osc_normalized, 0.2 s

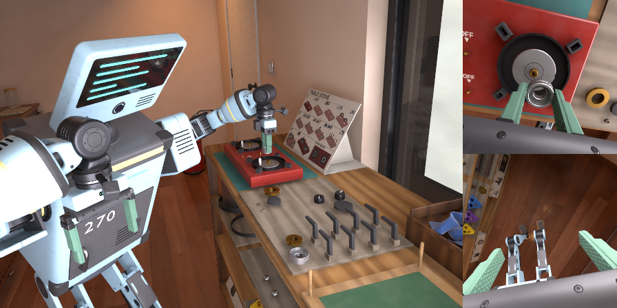R 352 -175 1110, 0 0 -100, 0 -100 0, 110. L 213 623 1025, 0 -1 -100, 76 -65 1, 37. Base. Camera 929 -491 1479, -59 74 -33, 79 60 -8

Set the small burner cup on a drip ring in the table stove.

[0.000, 0.000, 0.000, 0.000, 0.000, 0.000, -1.00, -0.028, 0.067, -0.076, 0.000, 0.001, 0.046, 0.51, 0.000, 0.000, 0.000]
